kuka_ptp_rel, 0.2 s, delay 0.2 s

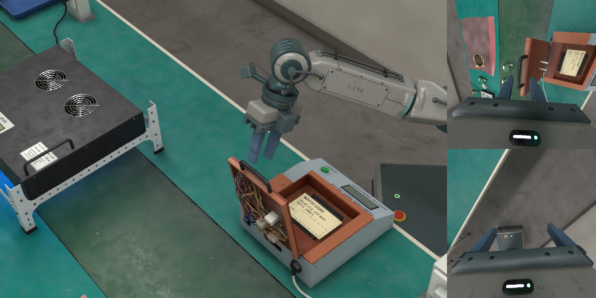R joints 48 0 68 0 -115 0, 725 -239 324, 0 0 -100, 0 -100 0, 110. L joints 26 53 87 37 -97 -51, 588 653 376, 26 25 -93, -66 -66 -36, 34. Torso joints 918. Camera 489 1674 1394, 12 -71 -70, -99 -11 -6

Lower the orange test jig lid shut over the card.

R: PTP_REL {A1 0.05, A2 0.02, A3 -0.16, A4 0.02, A5 0.08, A6 0.00}
L: PTP_REL {A1 0.11, A2 -0.42, A3 -0.86, A4 -0.36, A5 0.69, A6 -0.38}
L: GRIP(8.1)
